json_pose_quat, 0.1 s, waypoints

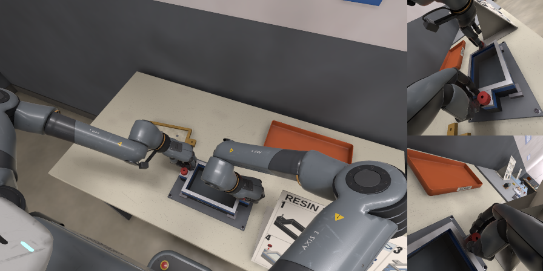R 446 -173 940, -1 0 -100, 37 -93 0, 16, tips 16 30 123, 25 59 123, 6 65 124, -13 41 63. L 461 69 940, 2 0 -100, -36 93 -1, 1, tips 16 -42 119, 25 -68 125, 6 -51 119, -13 -40 62. Base. Camera 155 -164 1699, 50 24 -83, 39 -92 -3
{"right": {"position": [0.446, -0.173, 0.940], "rotation": [0.001, -0.983, -0.186, 0.003], "gripper": 0.016, "thumb": [0.016, 0.030, 0.123], "index": [0.025, 0.059, 0.123], "middle": [0.006, 0.065, 0.124], "ring": [-0.013, 0.041, 0.063]}, "left": {"position": [0.461, 0.069, 0.940], "rotation": [0.011, -0.185, 0.983, -0.002], "gripper": 0.001, "thumb": [0.016, -0.042, 0.119], "index": [0.025, -0.068, 0.125], "middle": [0.006, -0.051, 0.119], "ring": [-0.013, -0.040, 0.062]}, "base": [0.000, 0.000, 0.000]}

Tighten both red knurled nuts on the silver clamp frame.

{"right": {"position": [0.444, -0.175, 0.940], "rotation": [0.000, -0.998, -0.064, -0.001], "gripper": 0.001, "thumb": [0.020, 0.058, 0.112], "index": [0.024, 0.049, 0.119], "middle": [0.006, 0.048, 0.117], "ring": [-0.013, 0.041, 0.060]}, "left": {"position": [0.444, 0.064, 0.939], "rotation": [-0.002, -0.058, 0.998, 0.003], "gripper": 0.000, "thumb": [0.020, -0.058, 0.112], "index": [0.023, -0.046, 0.119], "middle": [0.006, -0.047, 0.118], "ring": [-0.013, -0.040, 0.059]}, "base": [0.000, 0.000, -0.002]}
